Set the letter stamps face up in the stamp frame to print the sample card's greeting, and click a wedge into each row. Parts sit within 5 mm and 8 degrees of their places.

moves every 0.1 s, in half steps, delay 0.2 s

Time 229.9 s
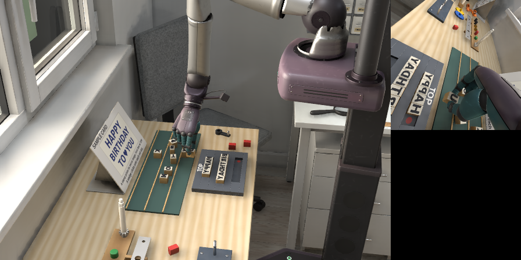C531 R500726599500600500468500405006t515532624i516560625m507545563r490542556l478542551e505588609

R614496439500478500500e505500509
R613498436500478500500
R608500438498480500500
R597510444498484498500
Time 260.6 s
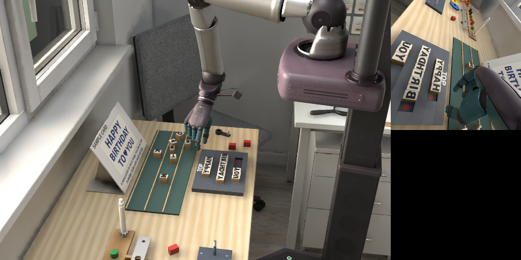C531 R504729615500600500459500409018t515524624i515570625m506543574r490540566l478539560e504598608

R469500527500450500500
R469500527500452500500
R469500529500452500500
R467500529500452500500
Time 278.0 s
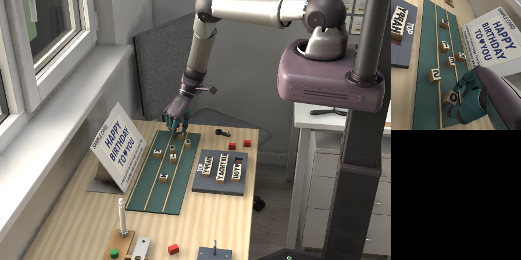C531 R485738647500600500437500422014t515527624i515567626m507543574r490540566l479539559e513613625

Rt500502500i500496499
R502500500t500507498i501491497m500500498r500500498l500500499
Rt501513496i502487495m500500497r500500497l500500497
Rt501514496i502487496l501500497
Rt501515496m500500497r500500497
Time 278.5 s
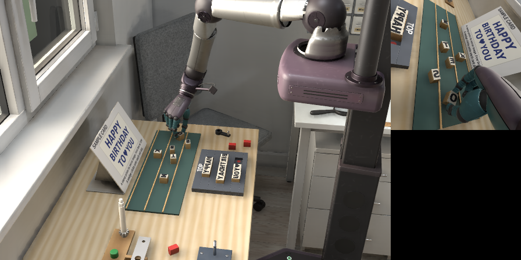C531 R485738647500600500437500422011t515527624i515564625m507543572r490540564l479539558e513613625

Rm500500497r500500497l501501498
Rm500500497l500500498
Ri502487496m500500497r500500497l500500498
Rm500500497l500500498
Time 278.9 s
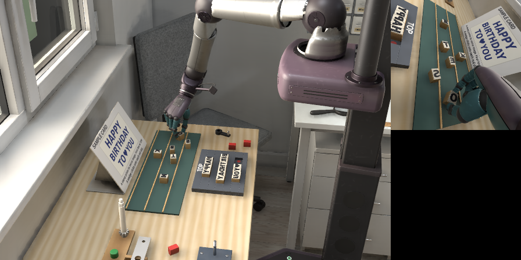C531 R485738647500600500437500422011t515528624i515564625m507544568r490540560l479539555e513613625

Rm500500497r500501497l500501498
hold
R500494498m500500497l500501498
R500486498m500501498r500501498
R500476498
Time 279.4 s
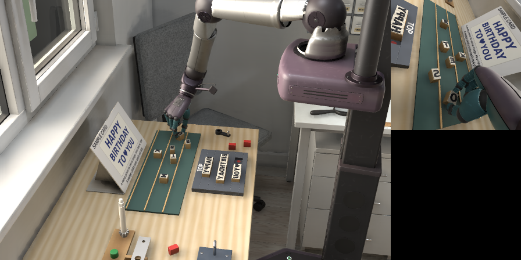C531 R485738647500600500437500422011t515528624i515564625m507544565r490541558l479540552e513613625

R500464500
R505452497m500501499r499502499l500501499
R512442490
R526444476500504500500
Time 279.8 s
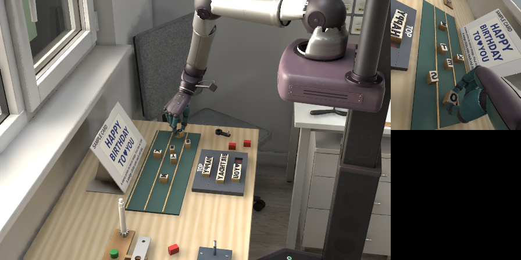C531 R485733647500600500437500422011t515528624i515564625m507545563r490542556l478541551e512609624

R543458461500510500500
R556476449500520498500
R564488444500532498500
R567496443500540498500
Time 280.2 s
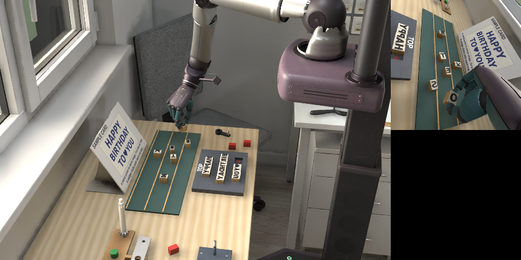C531 R492726641500600500432500427012t515528624i515564625m507545562r490543556l478542550e511599622

R565498442500544500500
R563498442500546500500
R562498444500548500500
R564498444500548500500
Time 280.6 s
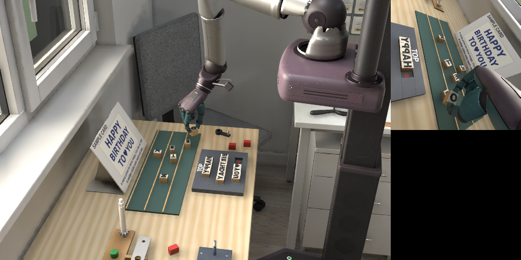C531 R501726632500600500417500445012t515528624i515564625m507545562r490543556l478542550e512592623

R564500444500548500500
R564498444500548500500
R561498442500546500500
R561498443500546498500
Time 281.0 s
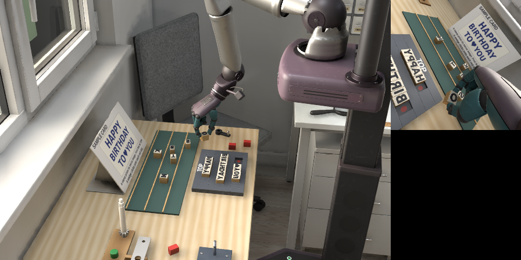C531 R510726625500600500406500465012t515528624i515564625m507545562r490543556l478542550e514590625

R562500444500548498500
R562500444500548500500
R564502446500548500500
R564500444500544500500
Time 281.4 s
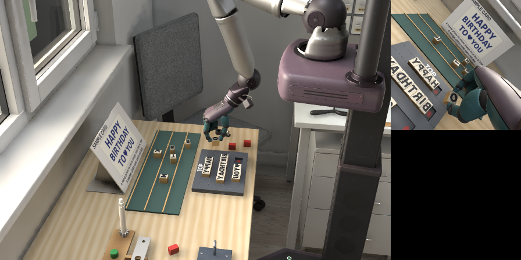C531 R519726616500600500400500490012t515528624i515564625m507545562r490543556l478542550e514593627

R569500443500536500500
R569504443500526500500
R564516448
R552530460
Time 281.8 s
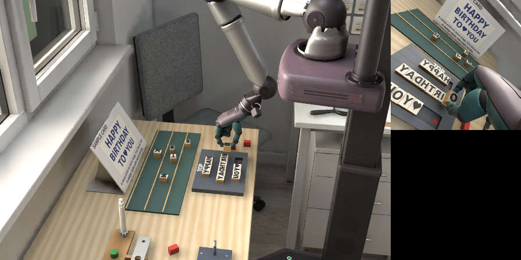C531 R529726607500600499401500512012t515528624i515564625m507545562r490543556l478542550e514601628

R533542475
R517542487
R507538495
R504526499
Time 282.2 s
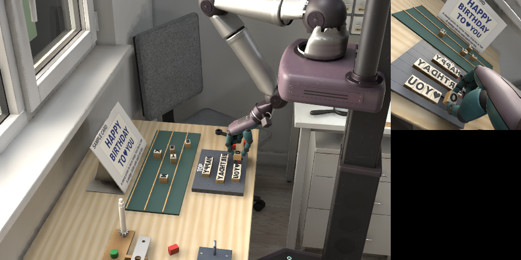C531 R536732602500600500401500514012t515528624i515564625m507545562r490543556l478542550e515613629

R502516500
hold
hold
hold
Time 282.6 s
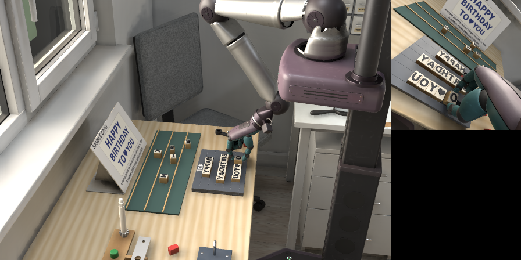C531 R536735602500600500401500514012t515528624i515564625m507545562r490543556l478542550e516616629

hold
R502502500502502500500
R502504500502504500500
R502506498
R502506498500502500500
R502508498
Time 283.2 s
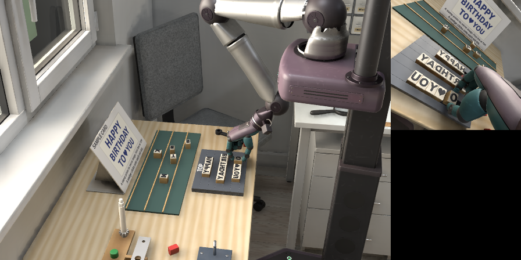C531 R536735602500600500401500516012t515528624i515564625m507545562r490543556l478542550e516617629

R500508498
R501510496
R501510494
R501510494
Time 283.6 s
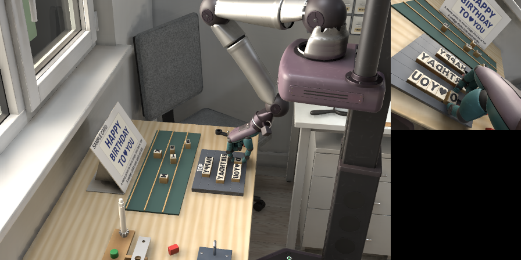C531 R536737602500600500401500516012t515528624i515564625m507545562r490543556l478542550e516618629

hold
R500504498
hold
hold
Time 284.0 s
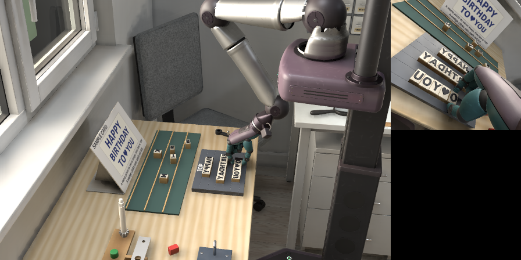C531 R536738601500600500401500516012t515528624i515564625m507545562r490543556l478542550e516619628

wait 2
Rt501507498i501494498
Rt500501500i500499500
Rt500498500i500502500
Rt500496500i500503500
Rt500497500
Ri500502500
Ri500502500m500499504r500498504l500499503
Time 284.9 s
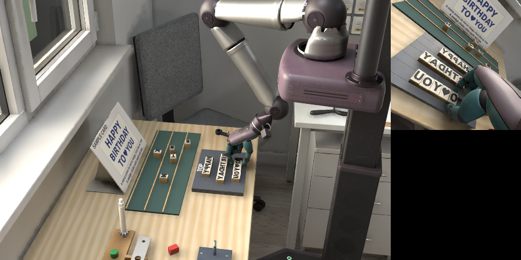C531 R535738601500600500401500516016t515525624i515567625m507545562r490543556l478542550e516619628

Rm500498507r500499504
Rm499499508r500498507l501498506
Rm499499507r500500504l501499503
Ri500501500m499500505r500500504l500500502
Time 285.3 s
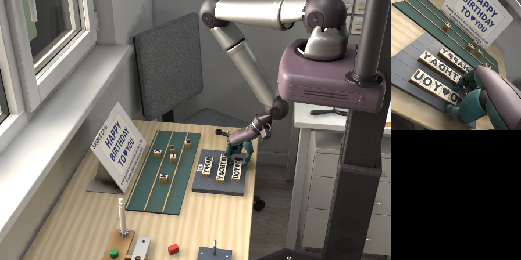C531 R536738601500600500401500516017t514524624i515569625m506543570r490541561l478540555e516620628

Rm500500502r500500502l500500502
Rm500501502r500500502
Rr500500502
Rr500500502l500500502
R502494498m500500501r500499501
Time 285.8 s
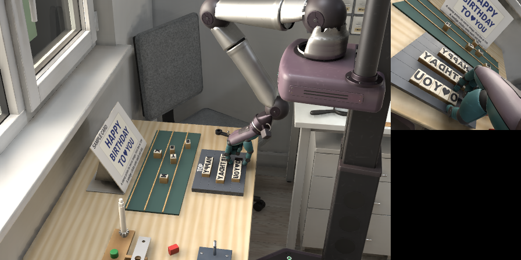C531 R536738601500600500401500516018t514524624i515571625m506544573r490541565l478540558e516620628

R502486498r500499501l501500501
R500474498
R500460500l501499501
R492452501500496500500
R477454504500490500500
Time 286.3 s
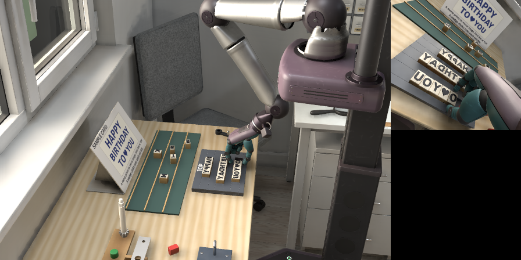C531 R535735601500600500401500516018t514524624i515571625m506543574r490540566l479540559e516617628

R464464508500480500500
R456478509500468500500
R456490507500458500500
R456496509500452500500
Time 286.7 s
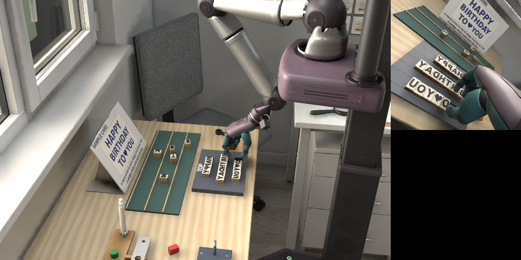C531 R532730602500600500400500510018t514524624i515571625m506543574r490540566l479539560e513607626

R456498509500450500500
R456498511500450500500
R456498509500450500500
R456498509500450500500
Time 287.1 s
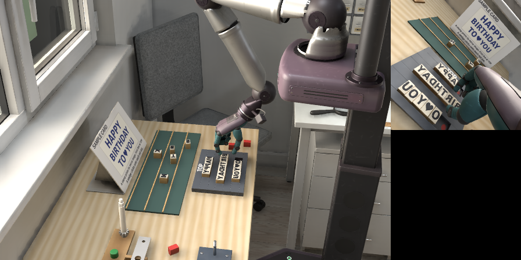C531 R524729603500600500401500485018t514524624i515571625m506543574r490540566l479539560e510600622

R456498507500450500500
R456498509500450500500
R458498509500450500500
R458498509500450500500
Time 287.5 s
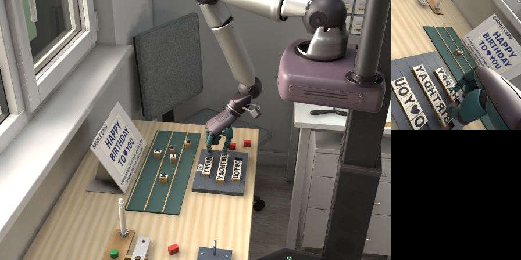C531 R517729604500600500409500459018t514524624i515571625m506543574r490540566l479539560e508596617

R460498509500450500500
R458500509500450500500e484496465
R456500511500450500500e484498465
R456500511500450500500
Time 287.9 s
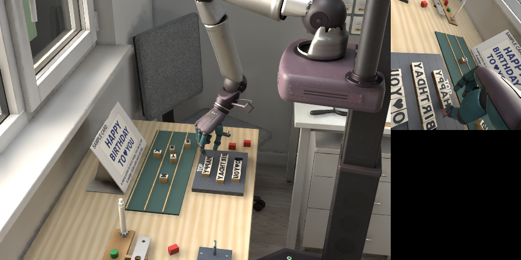C531 R510729605500600500424500436018t514524624i515571625m506543574r490540566l479539560e507593613

R456500509500450500500
R456498509500450500500
R456498507500450498500
R456498507500450498500
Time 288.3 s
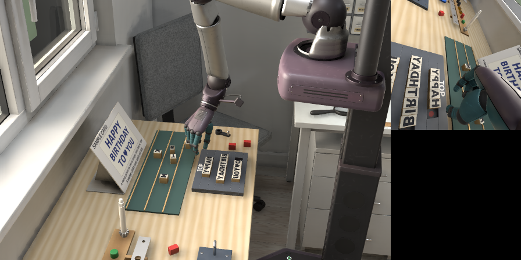C531 R503729607500600500444500417018t514524624i515571625m506543574r490540566l479539560e504594608

R456498507500450500500
R456498507500450500500
R456498507500450500500
R456500507500450500500
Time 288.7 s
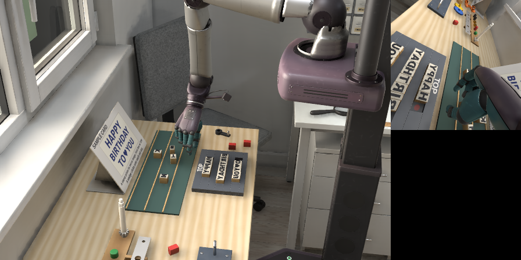C531 R496729608500600500468500405018t514524624i515571625m506543574r490540566l479539560e502596602

R456500507500452500500
R454500506500454500500
R456504509500464500500
R456512507
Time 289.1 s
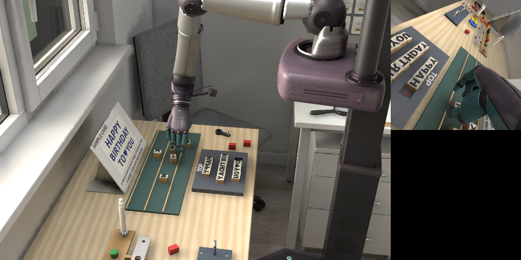C531 R488729609500600500498500400018t514524624i515571625m506543574r490540566l479539560e500601597

R464520506
R477524502
R489522502
hold
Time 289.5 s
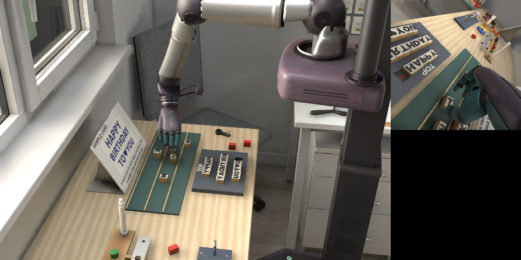C531 R482731610500600500507500400018t514524624i515571625m506543574r490540566l479539560e500607596

hold
hold
hold
R502502498
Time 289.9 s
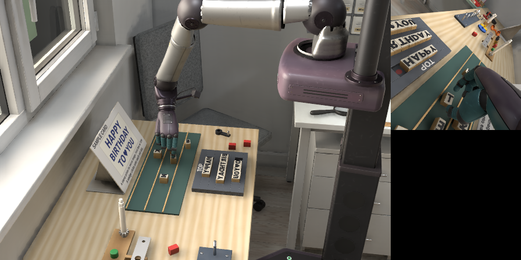C531 R481733610500600500507500400018t514524624i515571625m506543574r490540566l479539560e500608597

R503506496
R503510496
R502512498
R500516500
R502518502
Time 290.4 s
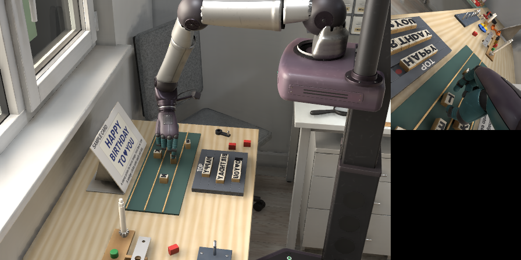C531 R481735609500600500507500400018t514524624i515571625m506543574r490540566l479539560e500610597

R502516502
R502514500
hold
hold
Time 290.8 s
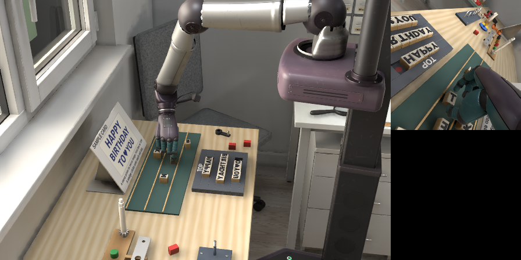C531 R481738610500600500507500400018t514524624i515571625m506543574r490540566l479539560e501612597

hold
Rt501504500i500496500
hold
hold
Rt500504500i500496500
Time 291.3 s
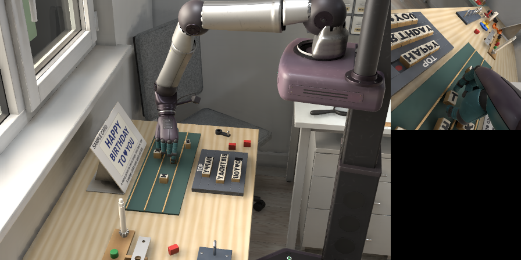C531 R481738610500600500507500400016t515526624i515569625m506543574r490540566l479539560e501613597

Ri500496500
Rt500499500i499500500
Rt500504499i500495499m500500499r500500499l500500499
Rt501510497i502490497m500500497r500500497l500500497
Rt501514496i502487496l501500497
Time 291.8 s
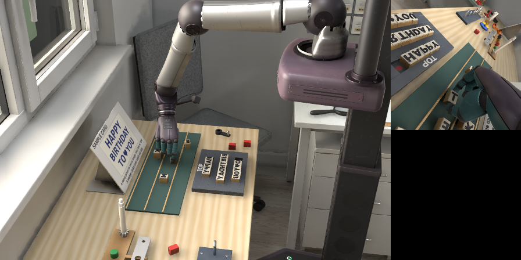C531 R481738610500600500507500400013t515528624i515567626m506543574r490540566l479539560e501613597

Rm500500497r500500497
Rt501514496i501487496m500500497r500500497l501501497
Rm500500497
Rm500500497r500500497
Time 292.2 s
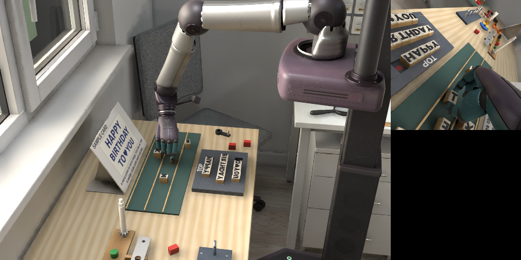C531 R481738610500600500507500400010t515529624i515565625m506544571r490540563l479539557e501613597

Rm500500497r500500497l500500498
hold
R502498500m500500497r500501497l500500498
R502490500
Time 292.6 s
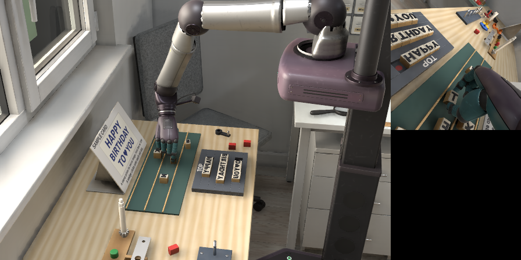C531 R481738610500600500507500400010t515529624i515565625m506544567r490540559l479540554e501613597

R502480500
R502466500m500501498r500501499l500501499
R504452501
R516442501
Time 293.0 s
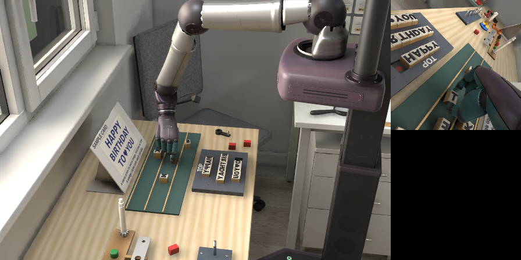C531 R481737610500600500507500400010t515529624i515565625m506544565r490541557l479540552e501611597

R528438501r499501499l500501499
R541452499500514500500
R547470498500528500500
R549486496500540500500
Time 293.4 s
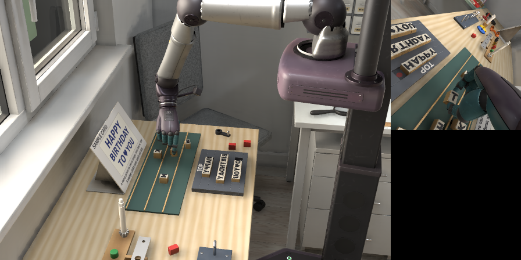C531 R483728610500600500507500400011t515529624i515565625m506545563r490542556l478541551e500602596

R549494498500546500500
R547498498500550500500
R547500498500550500500
R547500496500552500500
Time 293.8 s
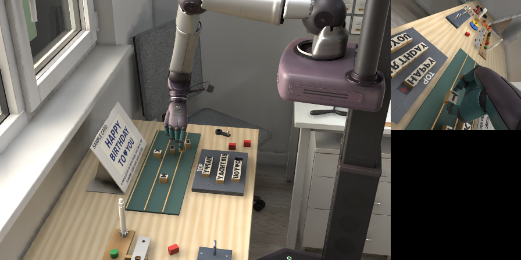C531 R490726609500600500486500401011t515529624i515565625m506545563r490542556l478542551e501596599

R547500496500552500500
R547500496500550500500
R547498498500550500500
R545498498500550500500
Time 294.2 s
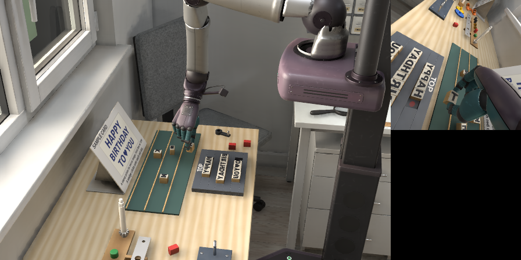C531 R497726609500600500459500409011t515529624i515565625m506545563r490542556l478542551e503592605

R545498498500552500500
R547498498500552500500
R547498498500550500500
R545498500500550500500
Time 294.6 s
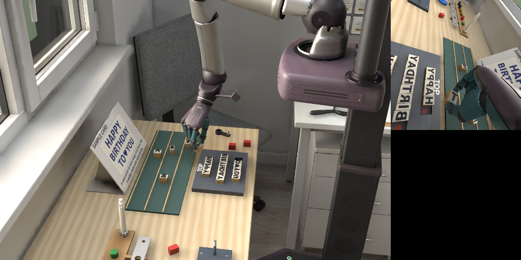C531 R504726608500600500436500423011t515529624i515565625m506545563r490542556l478542551e506591611

R545498500500550500500
R543498499500550500500
R543500497500552500500
R545500498500552500500
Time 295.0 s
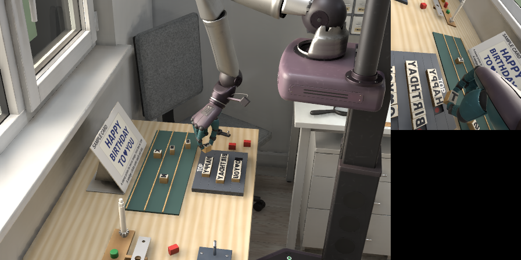C531 R511726608500600500417500444011t515529624i515565625m506545563r490542556l478542551e508591616

R547500498500550500500
R547500498500550500500
R547500500502550500500
R547500498502550500500
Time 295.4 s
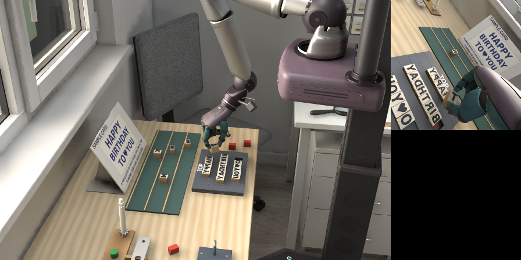C531 R518726608500600500404500472011t515529624i515565625m506545563r490542556l478542551e510594621

R547500498502550500500
R549500498500552500500
R555500499500548500500
R563508499500536500500
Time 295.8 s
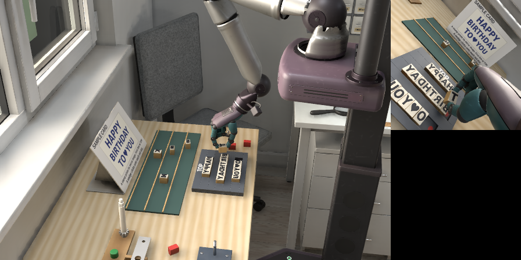C531 R524726608500600500400500495011t515529624i515565625m506545563r490542556l478542551e513598626

R569518498
R555534497
R537544496
R517546497
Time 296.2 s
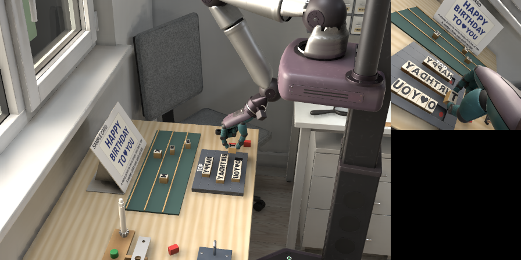C531 R534727608500600500401500514011t515529624i515565625m506545563r490542556l478542551e516607631

R506538499
R502524498
hold
hold
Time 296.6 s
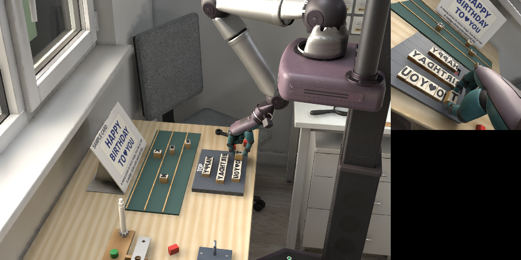C531 R537734608500600500401500515011t515529624i515565625m506545563r490542556l478542551e517614631

hold
hold
R502502500
R500504500
R500506500
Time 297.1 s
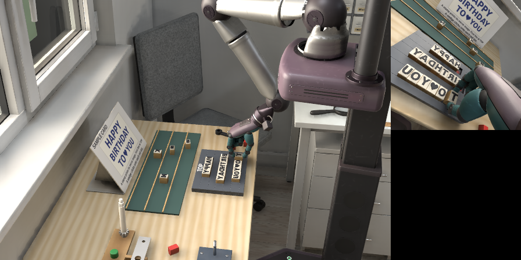C531 R537735607500600500401500515011t515529624i515565625m506545563r490542556l478542551e517615631

hold
R502504500
R502504498
R502506498
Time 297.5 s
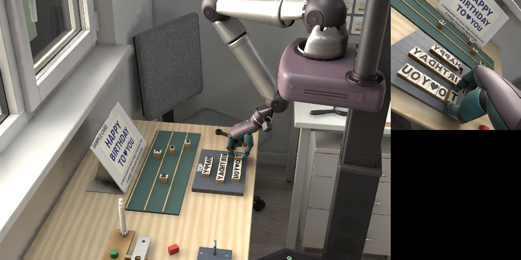C531 R537736607500600500401500515011t515529624i515565625m506545563r490542556l478542551e517615631

R501508496
R501510494
R501510494
R501508494
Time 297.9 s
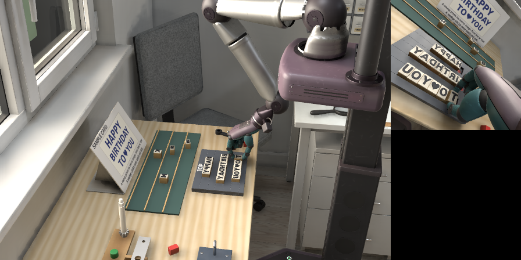C531 R537737607500600500401500515011t515529624i515565625m506545563r490542556l478542551e517617631

R501506496
hold
hold
hold
